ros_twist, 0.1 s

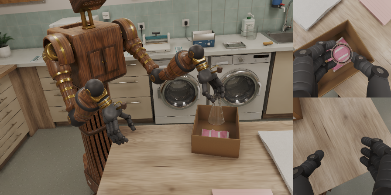R 639 -220 225, 49 21 -85, 40 -92 0, 75, tips 0 -47 145, 23 45 146, 0 46 146, -23 45 147. L 767 218 260, 53 -3 -85, -5 -100 0, 30, tips 0 23 145, 23 -20 146, 0 -25 147, -23 -18 145. Camera 1355 -664 827, -69 55 -47, 65 75 -9

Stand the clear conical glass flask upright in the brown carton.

right_twist: {linear: {x: 0.000, y: 0.000, z: 0.000}, angular: {x: 0.00, y: 0.00, z: 0.00}}
right_gripper: {position: 0.075}
right_thumb: {thumb_x: 0.000, thumb_y: 0.000, thumb_z: 0.000}
right_index: {index_x: 0.000, index_y: 0.000, index_z: 0.000}
right_middle: {middle_x: 0.000, middle_y: 0.000, middle_z: 0.000}
right_ring: {ring_x: 0.000, ring_y: 0.000, ring_z: 0.000}
left_twist: {linear: {x: -0.004, y: 0.017, z: -0.181}, angular: {x: 0.02, y: -0.01, z: 0.09}}
left_gripper: {position: 0.015}
left_thumb: {thumb_x: 0.000, thumb_y: 0.000, thumb_z: 0.000}
left_index: {index_x: 0.000, index_y: 0.000, index_z: 0.000}
left_middle: {middle_x: 0.000, middle_y: 0.000, middle_z: 0.000}
left_ring: {ring_x: 0.000, ring_y: 0.000, ring_z: 0.000}
